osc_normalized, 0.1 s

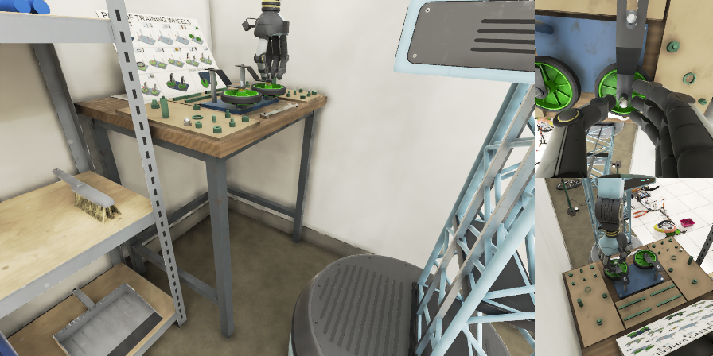R 596 -252 902, 0 0 -100, -3 -100 0, 24, tips 0 -25 175, 30 22 178, 0 22 178, -30 23 178. Base. Camera 149 586 1012, 40 -78 -49, -88 -48 3

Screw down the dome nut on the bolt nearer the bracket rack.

[0.000, 0.000, 0.000, 0.000, 0.000, 0.000, 0.78, 0.000, 0.011, 0.000, 0.000, -0.016, 0.000, 0.000, -0.012, 0.000, 0.000, -0.012, 0.000, 0.000, 0.000, 0.000]
